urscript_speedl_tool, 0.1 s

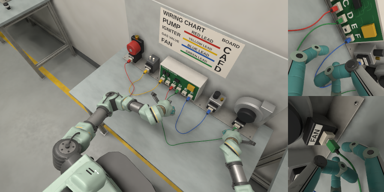R 476 974 351, 47 65 60, -43 76 -49, 31, tips 0 28 102, 19 10 147, -19 10 146. L 122 888 488, 43 67 61, 38 -74 55, 36, tips 0 -28 102, 21 -12 147, -22 -12 146. Base. Camera 1896, -3 85 52, 100 3 0

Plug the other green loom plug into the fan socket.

speedl(in_tool([0.000, 0.000, 0.000, 0.00, 0.00, 0.00]), a=5) # right
rq_move(231) # right
set_thumb([0.000, 0.000, 0.000]) # right
set_index([-0.029, -0.017, -0.024]) # right
set_middle([0.028, -0.017, -0.028]) # right
speedl(in_tool([0.000, 0.000, 0.000, 0.00, 0.00, 0.00]), a=5) # left
rq_move(192) # left
set_thumb([0.000, 0.000, 0.000]) # left
set_index([0.000, 0.000, 0.000]) # left
set_middle([0.000, 0.000, 0.000]) # left
set_base([0.000, 0.000, 0.00])
